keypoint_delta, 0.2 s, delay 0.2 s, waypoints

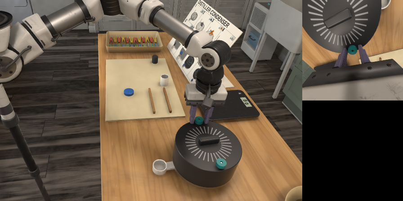R 177 520 556, 0 100 0, -100 0 -5, 35. Base. Camera 632, 3 63 77, 100 -5 0

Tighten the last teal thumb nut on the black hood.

R500500499463499506537499494 B500499501
